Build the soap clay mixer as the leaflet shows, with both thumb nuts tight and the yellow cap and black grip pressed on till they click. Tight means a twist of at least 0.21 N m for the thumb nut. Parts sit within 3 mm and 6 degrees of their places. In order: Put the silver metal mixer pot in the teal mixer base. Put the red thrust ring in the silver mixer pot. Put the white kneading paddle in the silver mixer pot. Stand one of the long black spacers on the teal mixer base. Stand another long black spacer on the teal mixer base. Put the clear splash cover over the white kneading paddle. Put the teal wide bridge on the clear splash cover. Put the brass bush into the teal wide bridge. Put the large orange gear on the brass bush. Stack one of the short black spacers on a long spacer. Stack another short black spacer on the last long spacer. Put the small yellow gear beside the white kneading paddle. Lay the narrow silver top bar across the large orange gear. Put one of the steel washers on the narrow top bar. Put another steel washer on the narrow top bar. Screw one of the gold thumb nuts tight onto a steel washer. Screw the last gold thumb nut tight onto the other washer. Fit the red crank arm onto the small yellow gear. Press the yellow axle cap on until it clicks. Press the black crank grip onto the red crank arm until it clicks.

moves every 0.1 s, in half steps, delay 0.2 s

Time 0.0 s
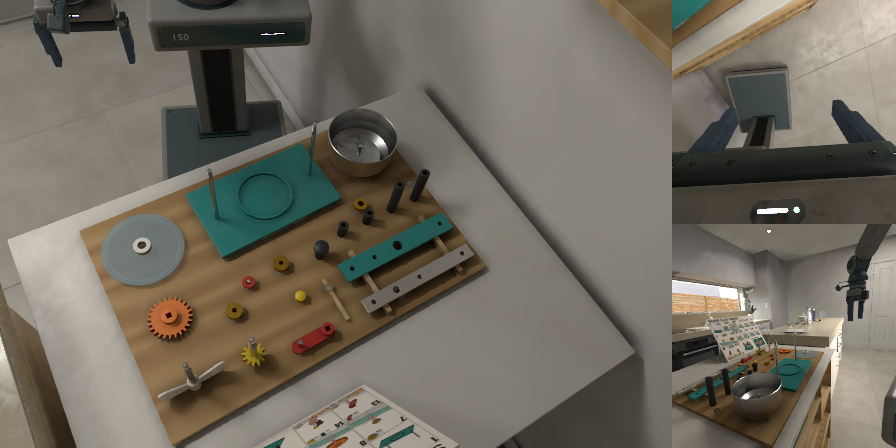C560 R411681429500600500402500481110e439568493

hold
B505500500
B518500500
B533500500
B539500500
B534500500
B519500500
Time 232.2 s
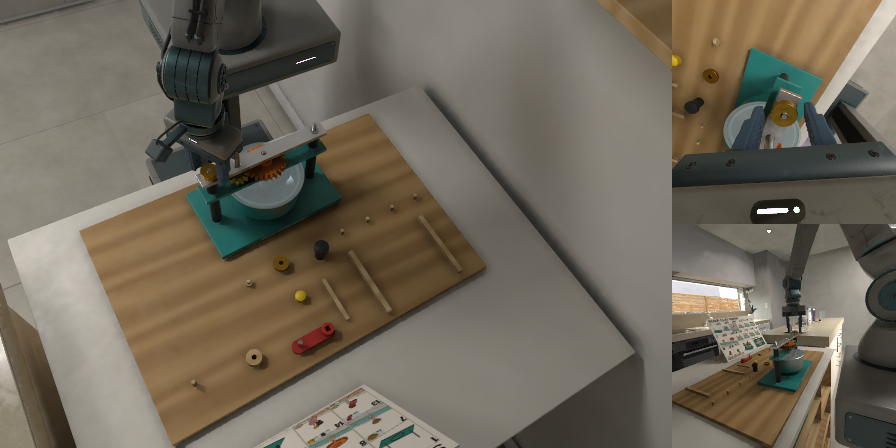C560 R465694383500600500412500547045e472574445

R500498500500500500493
hold
R500500500500500500493
hold
R500500500500500500493
hold
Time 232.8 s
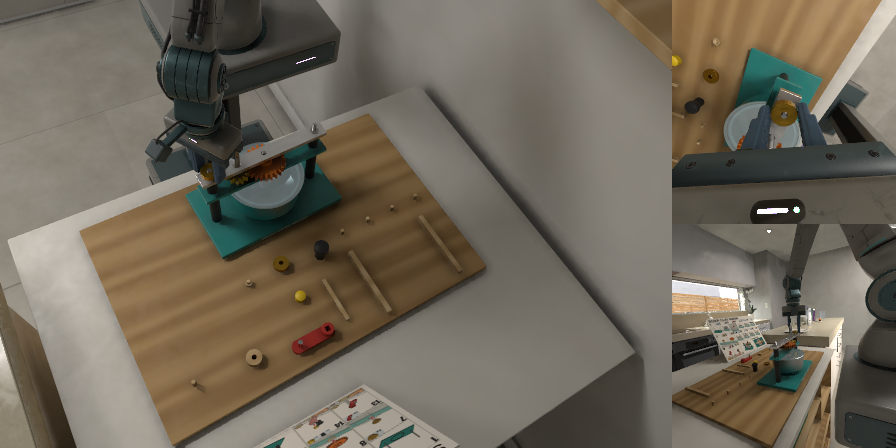C560 R465694383500600500412500547031e472574445

R500500500
hold
R500500500500500500493
R500500500500500500504
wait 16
R500500500500512500500
R500500500500544500500
R500500500500570500500
R500500500500578500500
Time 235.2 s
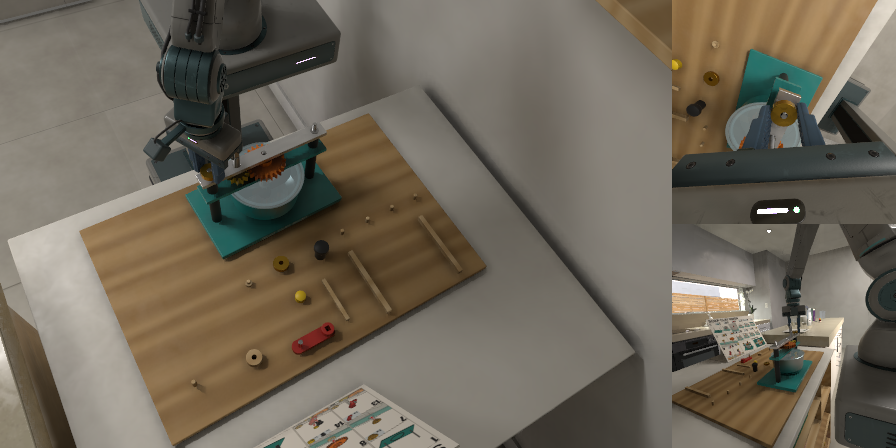C560 R465694383500600500415500553029e472574445

R500500500500580500500
R500500500500580500500
R500500500500580500500
R500500500500578500500
R500500500500578500500
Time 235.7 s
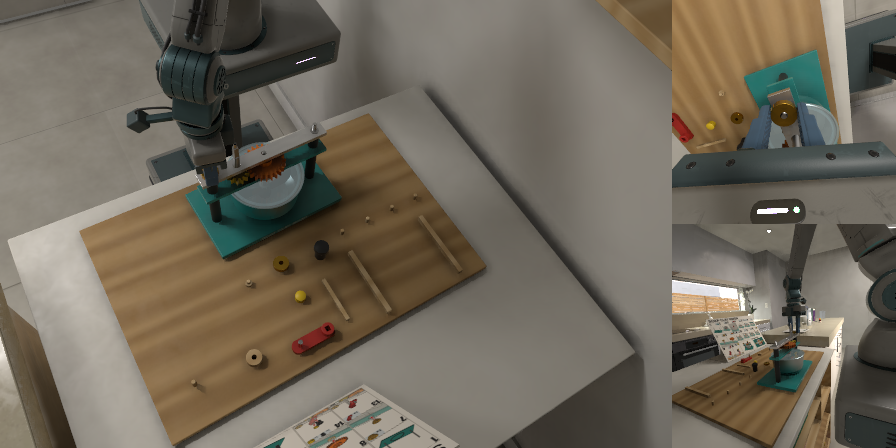C560 R465694384500600500473500596029e476574445

R500500500500580500500
R500500500500580500500
R500500500500580500500
R500500500500580500500
R500500500500580500500
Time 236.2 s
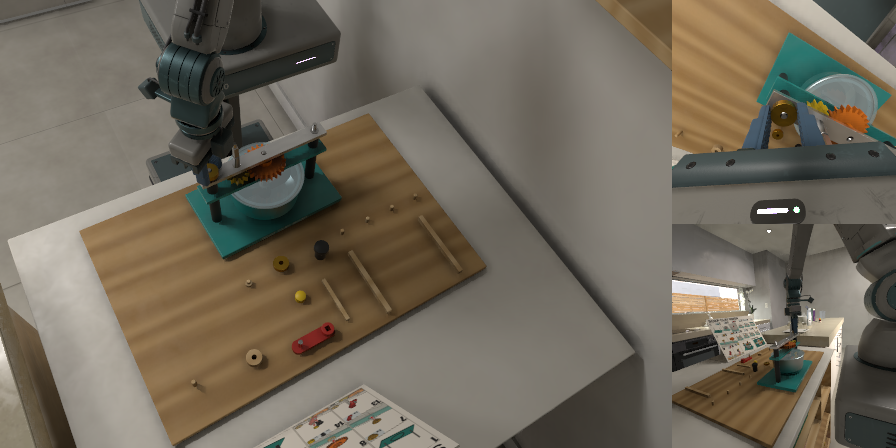C560 R466694384500600500546500589029e481575445

R500500500500578500500
R500500500500578500500
R500500500500580500500
R500500500500580500500
R500500500500580500500
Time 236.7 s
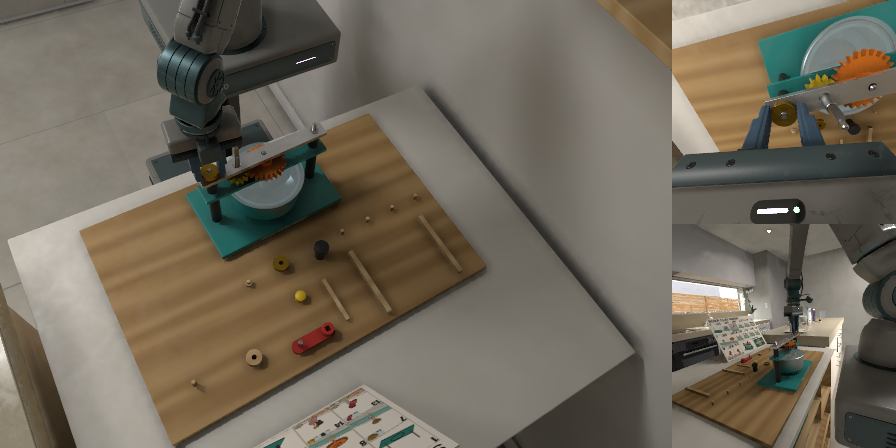C560 R466694383501600500594500534029e488577445

R500500500500580500500
R500500500500578500500
R500500500500566500500
R500500500500536500500
hold
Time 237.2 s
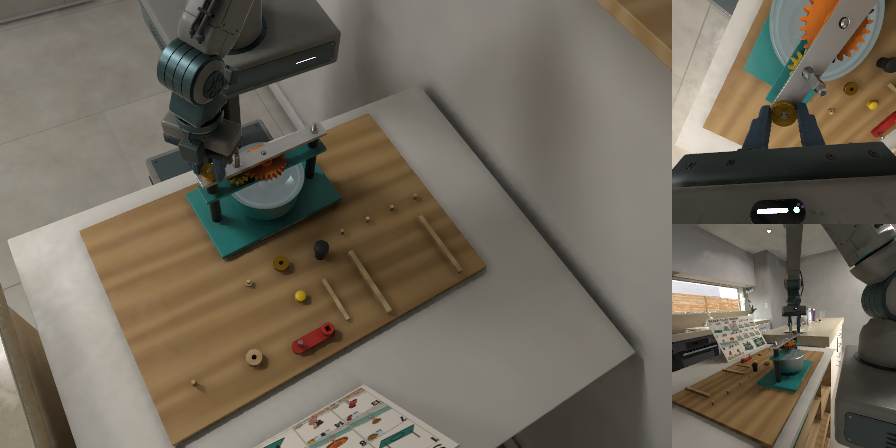C560 R466694383500600499593499462029e496580445

hold
R500500500500500500516
hold
hold
hold
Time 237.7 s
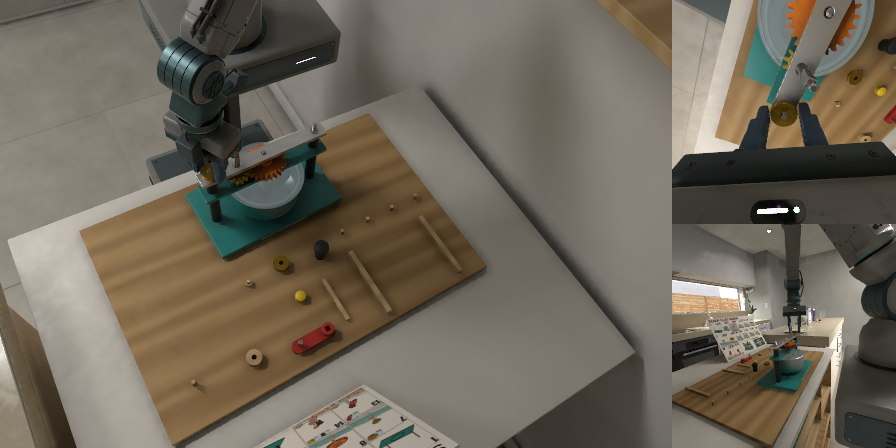C560 R466694383500600499588499453045e499582444

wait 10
R500500500500490500500
R500500500500466500500
R500500500500446500500
R500500500500440500500
R500500500500438500500
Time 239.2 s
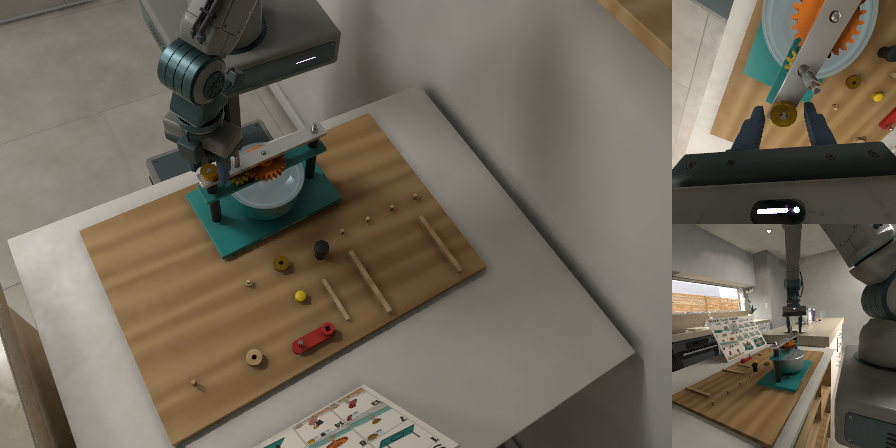C560 R466694383500600499593499463045e497581444

R500498500500438500500
R498498501500440500500
R498500501500440500500
R500500500500438500500
R500500500500438500500
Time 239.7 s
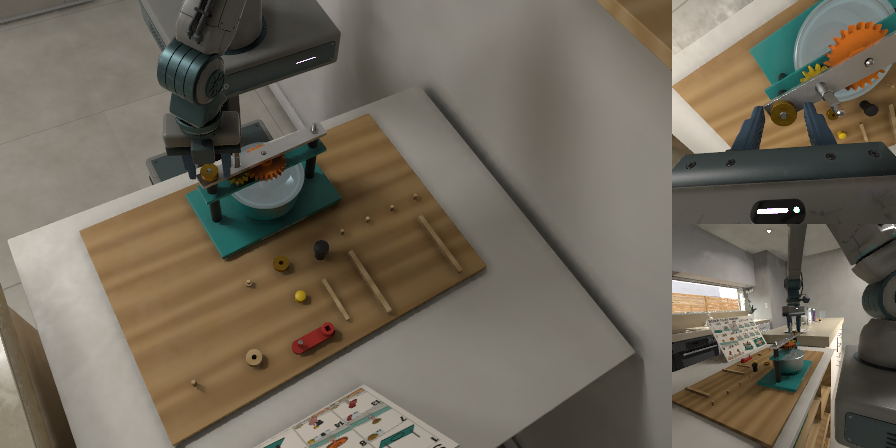C560 R466694383501600500598499520045e490578445

R500500500500438500500
R500500500500438500500
R500500500500440500500
R500500500500440500500
R500500500500438500500
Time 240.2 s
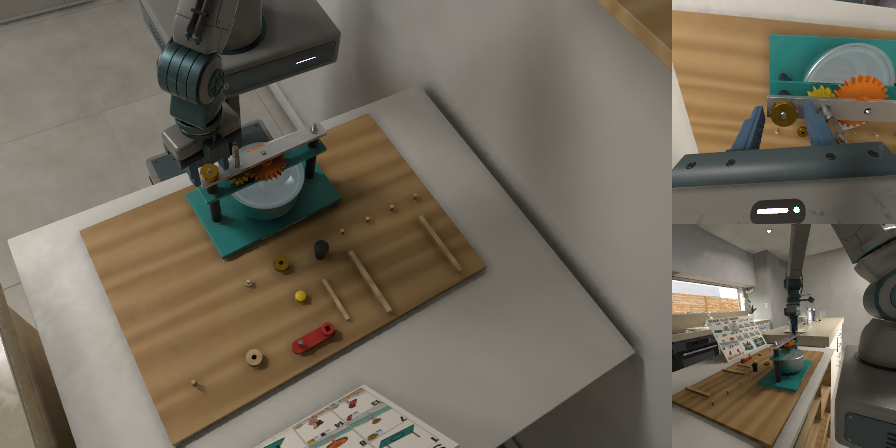C560 R466694383500600500571500571045e485576445

R500500500500438500500
R499500503500438500500
R501500502502440499500
R500500500502440499500
R499500498500438500500
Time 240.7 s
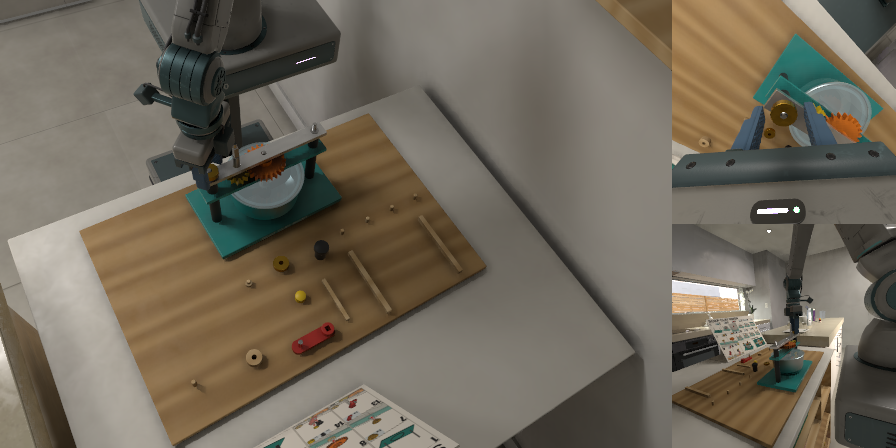C560 R465694384500600500520500598045e480575445

R498498501500438500500
R499498503500438500500
R500500500500440500500
R500502500500440500500
R502500499500438500500
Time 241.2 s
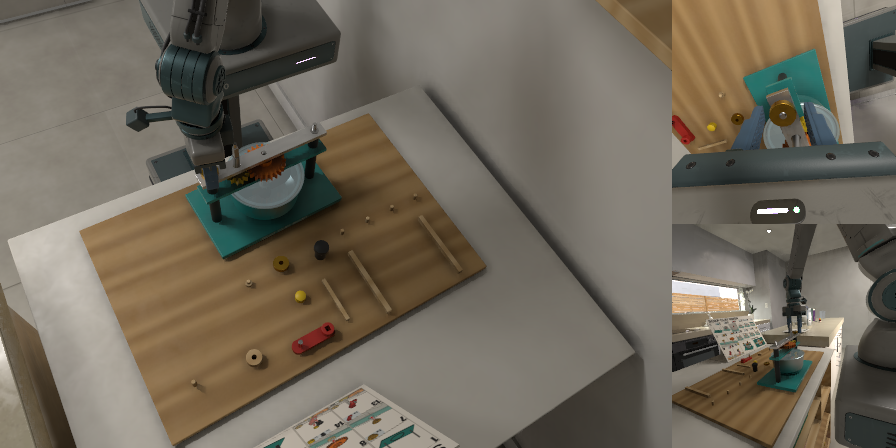C560 R465694384500600501463499593045e476574445

R499500498500438500500
R499500498500438500500
R500500500500448500500
R500500500500472500500
hold
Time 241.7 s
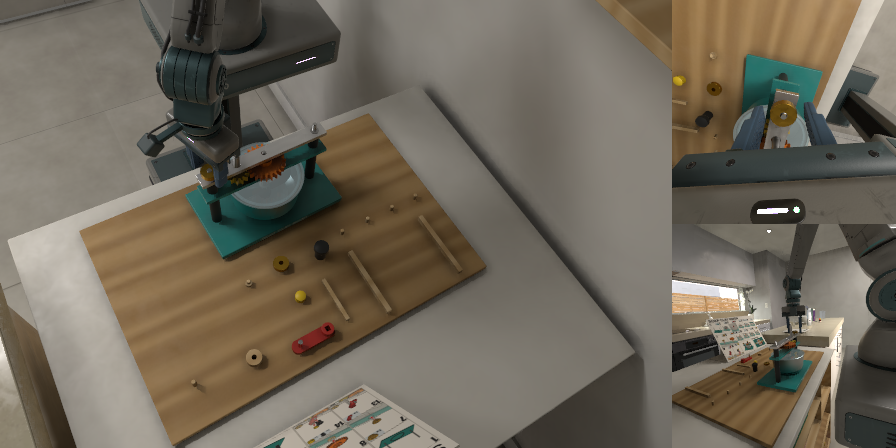C560 R465694383500600501418499557045e473574445

R500500500
hold
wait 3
R500500500500500500493
hold
R500500500500500500493
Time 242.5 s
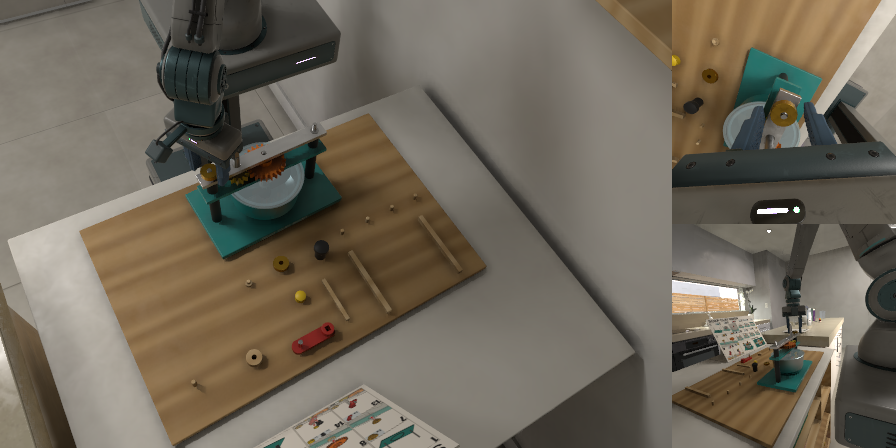C560 R465694383499600501412499547045e472574445

hold
R500498500500500500493
hold
hold
hold
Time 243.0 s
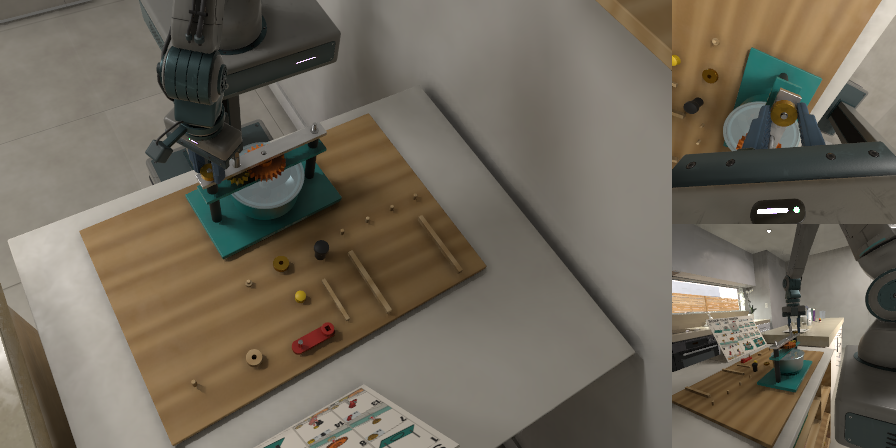C560 R465694383499600501412499547029e472574445

R500498500500500500493
R500498500500500500504
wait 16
R500498500500514500500
R500500500500544500500
R500500500500568500500
R500500500500578500500
R500500500500580500500
R500500500500580500500
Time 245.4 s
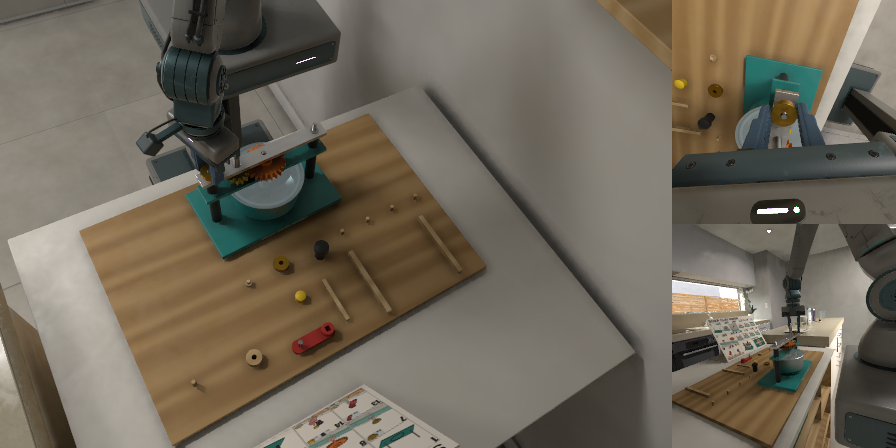C560 R465694383500600501428499570029e474574445

R500500500500580500500
R500500500500580500500
R500500500500578500500
R500500500500578500500
R500500500500580500500
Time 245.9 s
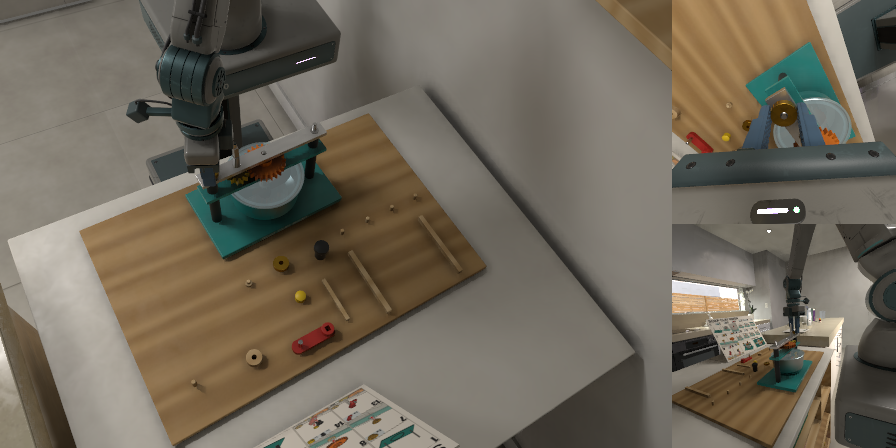C560 R465694384500600501496499600029e478575445

R500500500500580500500
R500500500500580500500
R500500500500580500500
R500500500500578500500
R500500500500578500500
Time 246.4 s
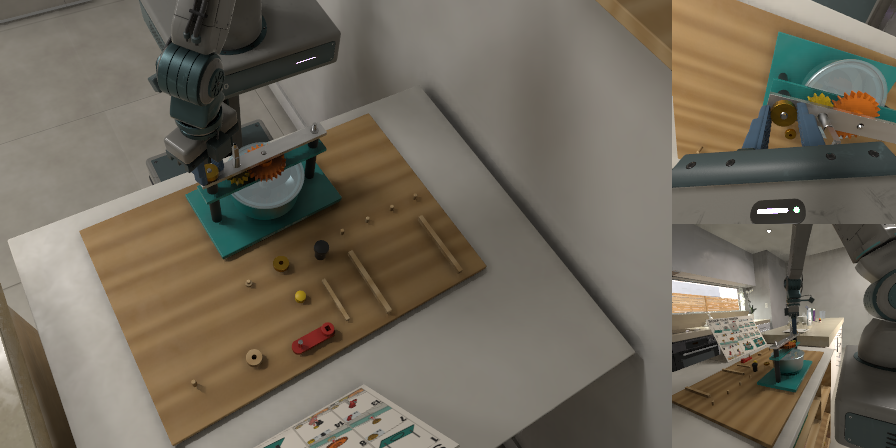C560 R466694383501600500565499576029e483576445

R500500500500580500500
R500500500500580500500
R500500500500580500500
R500500500500580500500
R500500500500578500500
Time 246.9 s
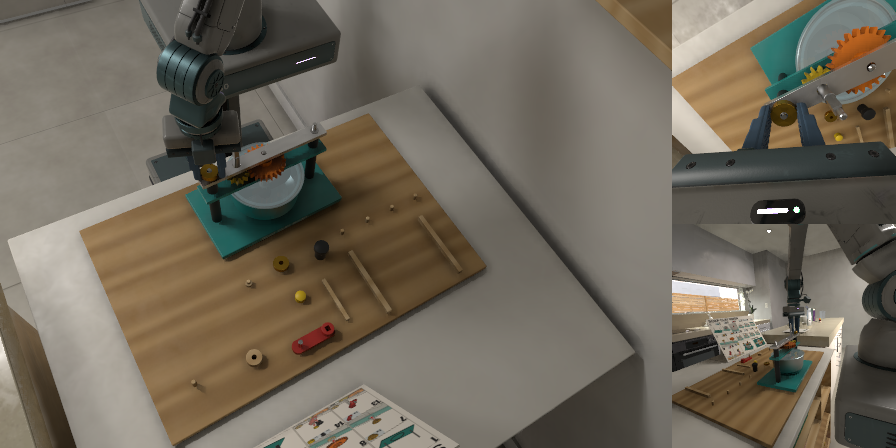C560 R466694383501600499599499512029e491578445

R500500500500566500500
R500498500500536500500
hold
hold
R500500500500500500516
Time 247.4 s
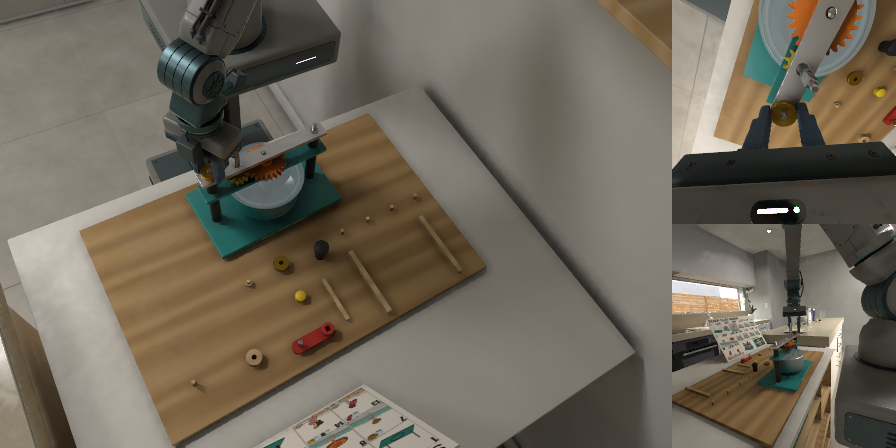C560 R466694383500600499589499454029e498581444

hold
hold
hold
hold
hold
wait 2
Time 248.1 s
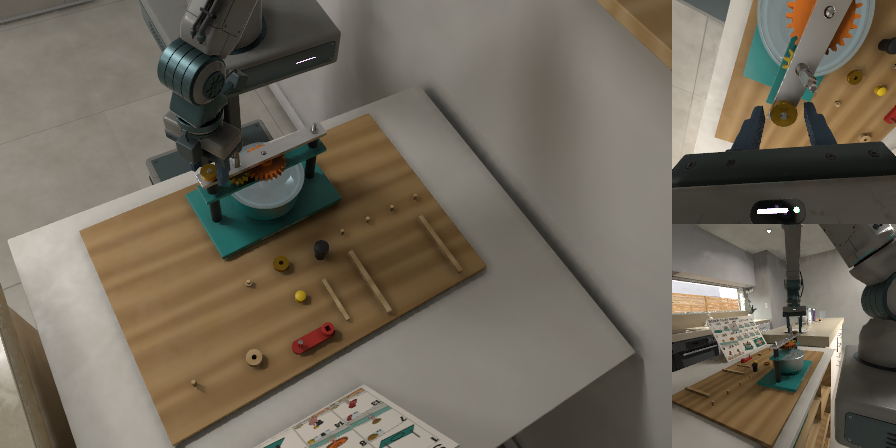C560 R466694383500600499588499453045e499582444

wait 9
R500500500500490500500
R500500500500466500500
R500500500500446500500
R500500500500440500500
R500498500500438500500
R500498500500438500500
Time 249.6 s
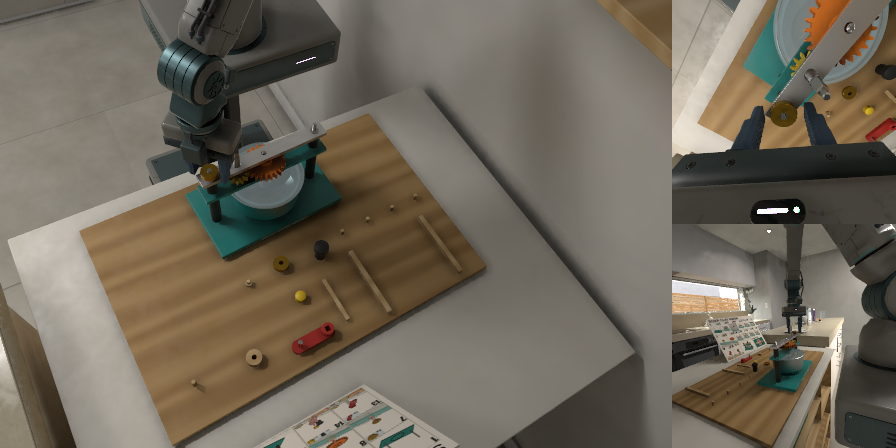C560 R466694383501600499598499480045e496580444

R500500500500438500500
R498500501500440500500
R500500500500440500500
R501500502500438500500
R500500500500438500500
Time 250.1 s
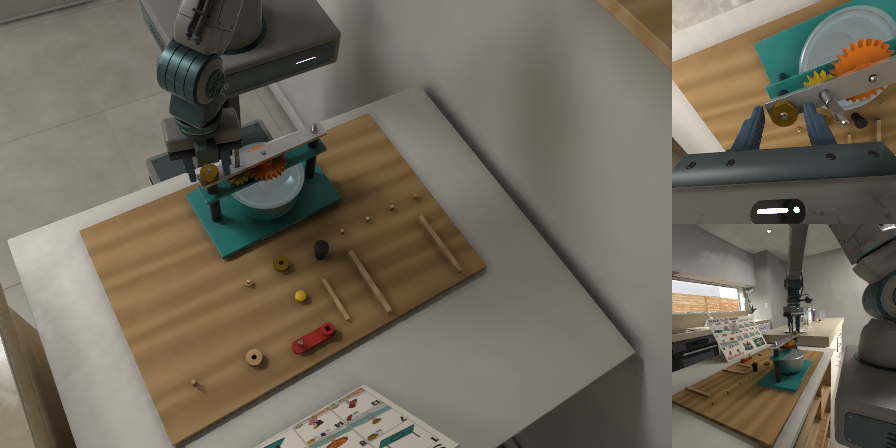C560 R466694383501600500593499537045e489578445

R500500500500438500500
R500500500500440500500
R498500501500440500500
R500500500500438500500
R500500500502438499500
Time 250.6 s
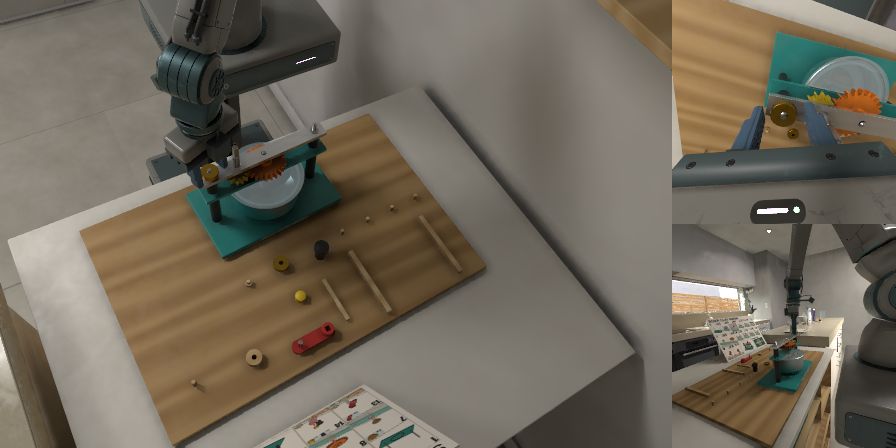C560 R466694384501600500558500582045e483576445

R500500500502438499500
R500500500500440500500
R498498501500440500500
R499500503500438500500
R500500500500438500500
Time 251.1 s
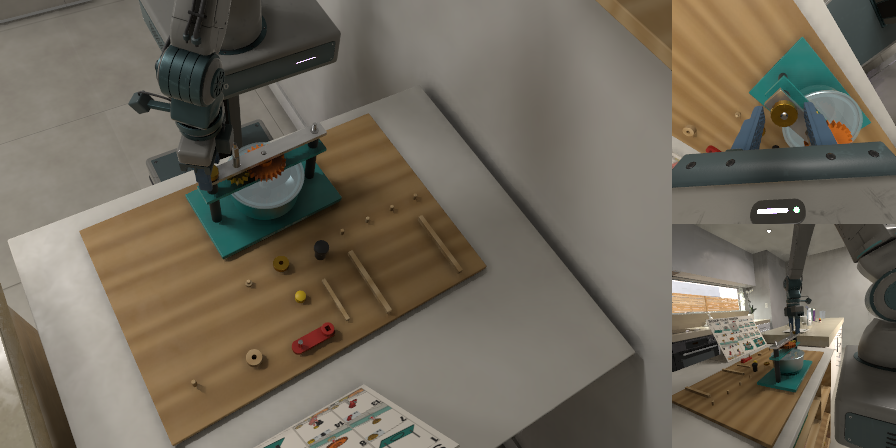C560 R465694384500600501503499600045e479575444

R500500500500438500500
R500500500500440500500
R500500500500440500500
R500500500500438500500
R500500500500438500500
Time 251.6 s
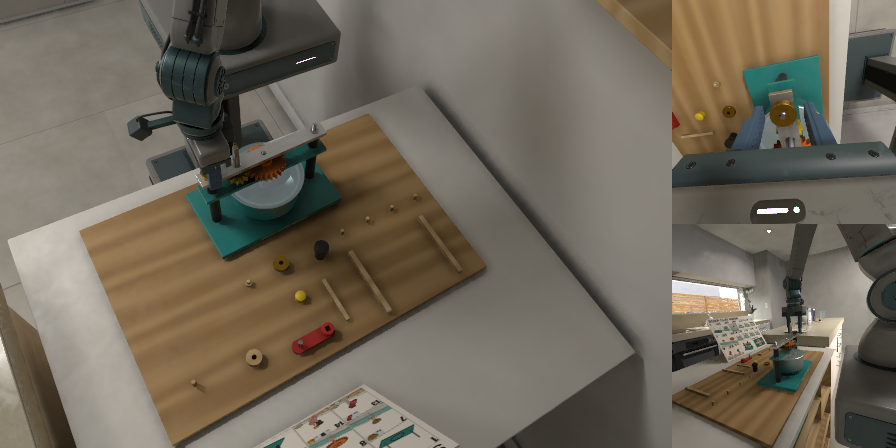C560 R465694384500600501448499585045e475574444

R500500500500438500500
R500500500500448500500
R500500500500472500500
hold
hold
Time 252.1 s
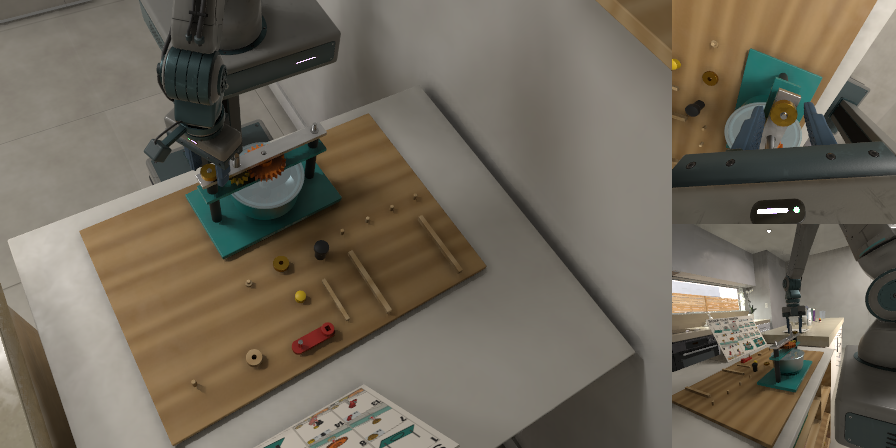C560 R465694383499600501412499547045e472574445

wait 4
R498500501500500500493
hold
R500500500500500500493
R500500500500500500493
R500500500500500500493
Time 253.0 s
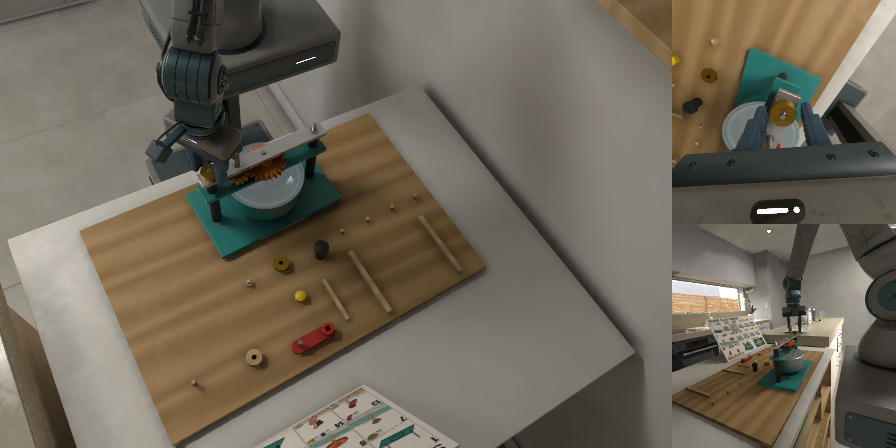C560 R465694384499600501411499547038e472574445

R500498500500500500493
hold
hold
R498498501500500500493
R498498501500500500504
hold
R500498500
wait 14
R500498500500514500500
R500498500500544500500
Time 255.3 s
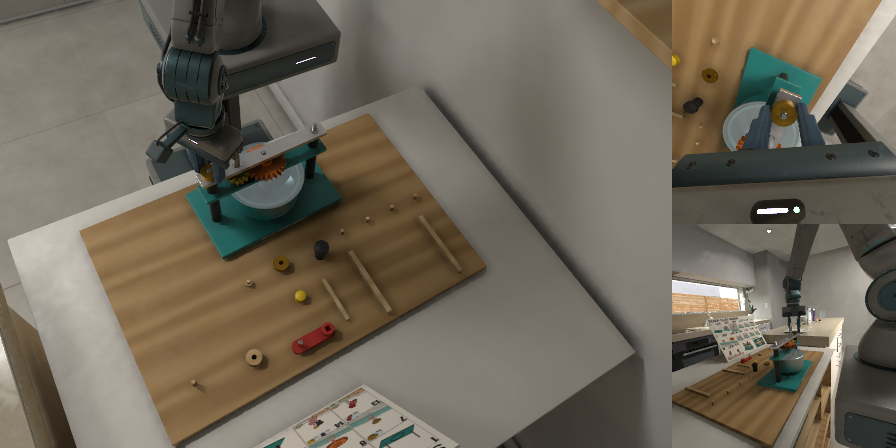C560 R465694383500600501411499546029e472574445

R500500500500568500500
R500500500500578500500
R500500500500580500500
R500500500500580500500
R500500500500580500500
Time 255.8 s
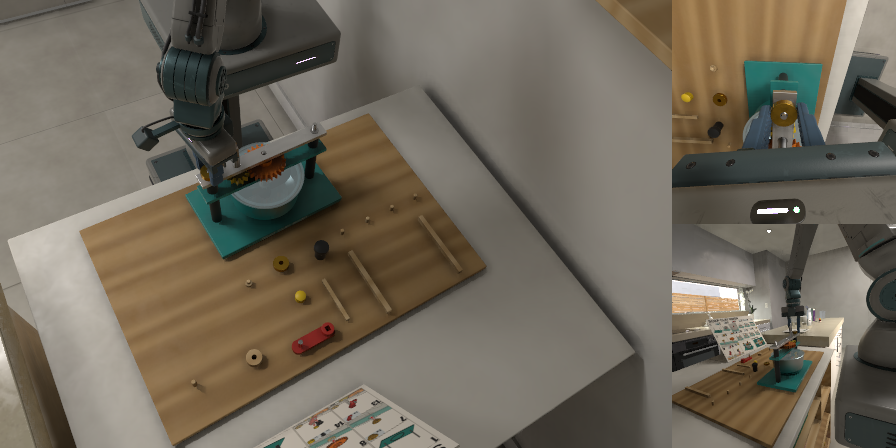C560 R465694384500600501440499580029e474574444

R499500498500580500500
R499500498500578500500
R499500498500578500500
R500498500500580500500
R500498500500580500500
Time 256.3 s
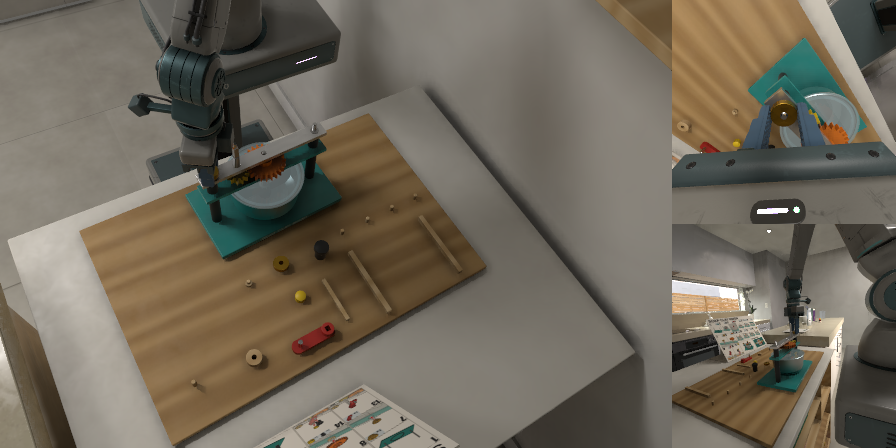C560 R466694384501600501510499600029e479575444

R500498500500580500500
R500498500500580500500
R500498500500578500500
R500498500500578500500
R500500500500580500500
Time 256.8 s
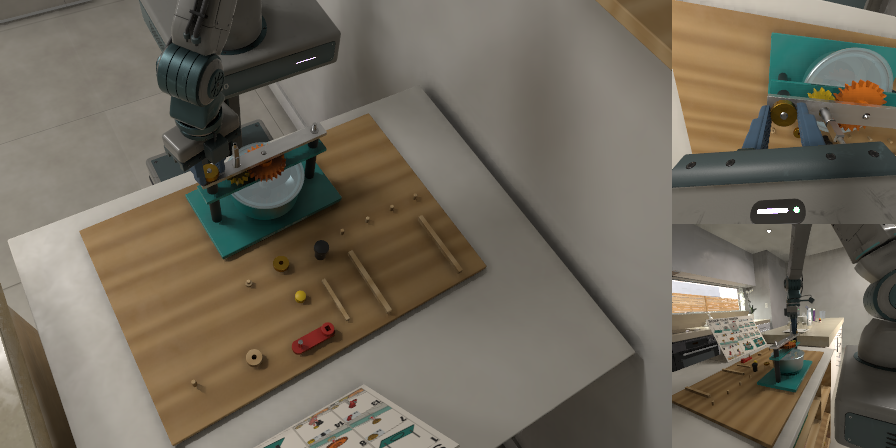C560 R466694383501600500575499566029e485576444

R500500500500580500500
R500500500500580500500
R498500501500580500500
R498500501500578500500
R498498501500566500500
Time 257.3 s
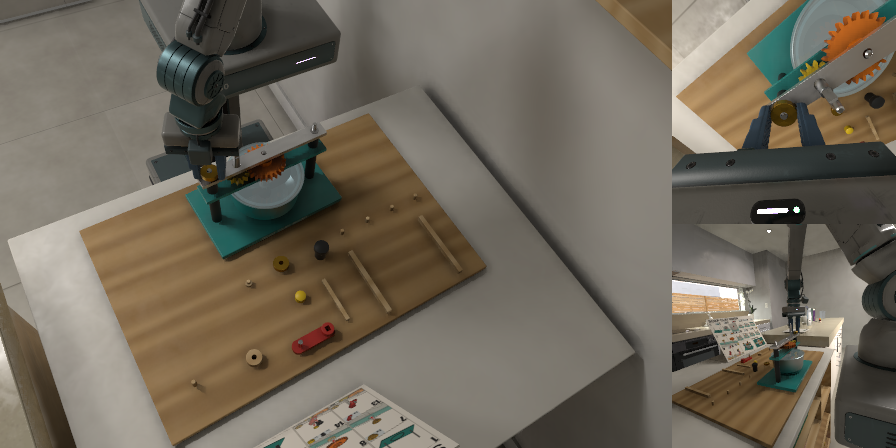C560 R466694383501600499600499497029e492579444

R500498500500536500500
hold
hold
R500498500500500500516e514508500
Re514508500
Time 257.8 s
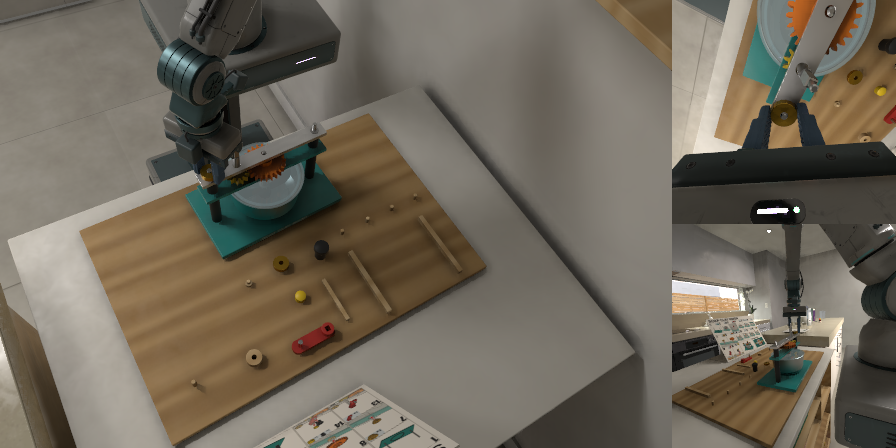C560 R466694383500600499588499453029e498581444

R501500502
hold
hold
hold
hold
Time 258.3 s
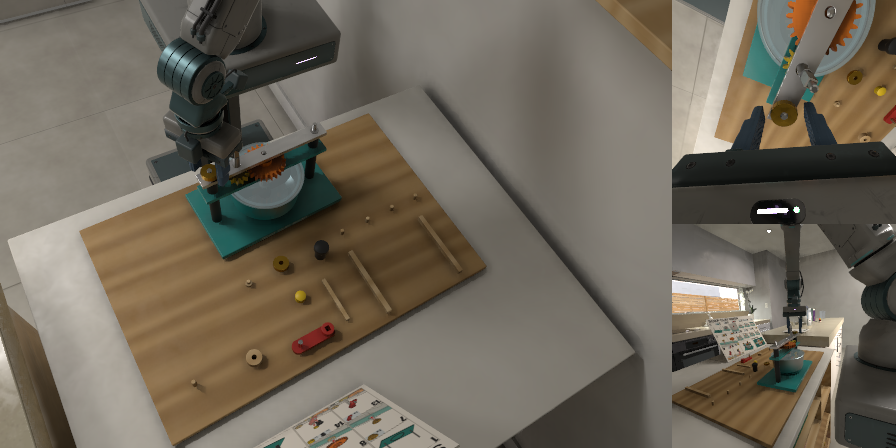C560 R466694383501600499588499453045e500582444

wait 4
R500500500500480500494e508504497
R500500500500454500500e502500499
R500500500499428503500
R499500498499410503500
R500500500500400500500
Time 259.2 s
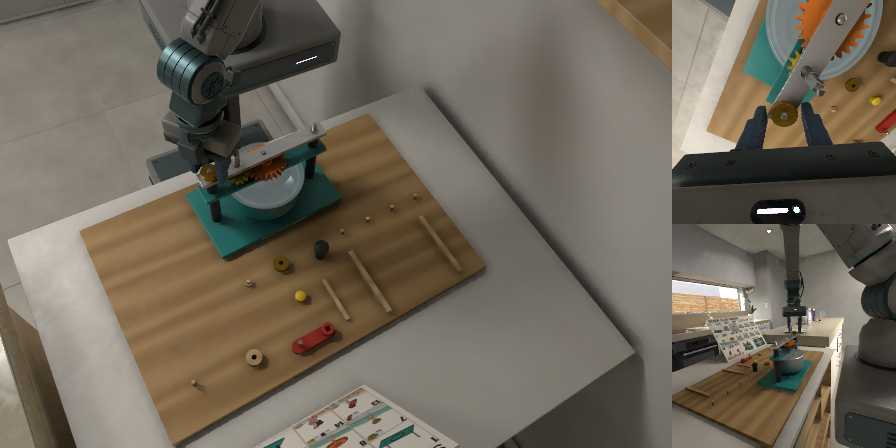C560 R466694383501600499595499468039e500583444

R500500500500398500500e445476504
R500498500498398501500
R500498500498398501500
R500500500499398503500
R500500500501400502500
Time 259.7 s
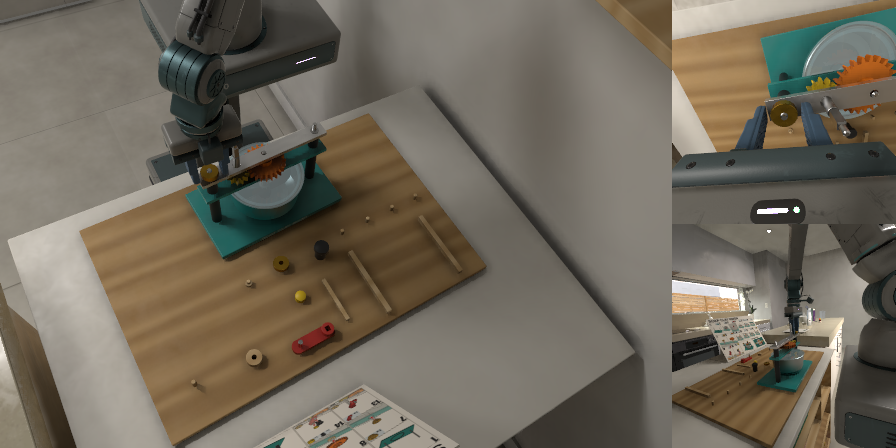C560 R466694383500600498583501555039e488577445

R500500500500400500500
R500500500500398500500
R500498500498398501500
R500498500498398501500
R498500501499398503500
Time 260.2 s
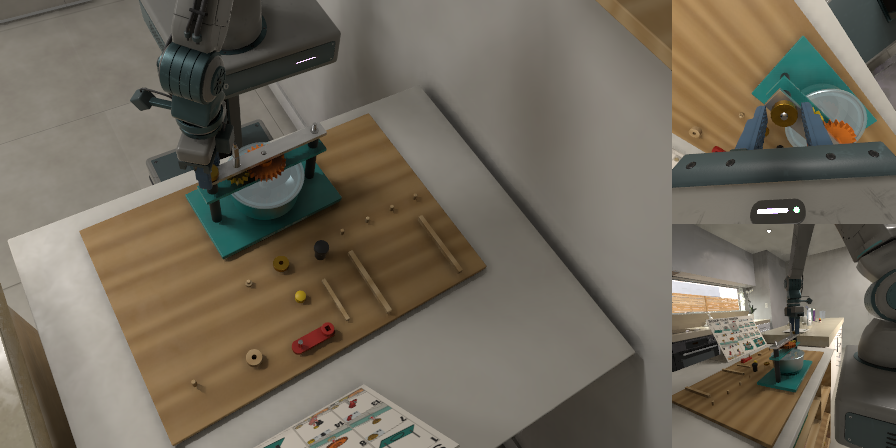C560 R465694384500600498503502600039e480575445

R498500501501400502500
R500500500501400502500
R500500500498398501500
R500500500498398501500
R500500500501398502500
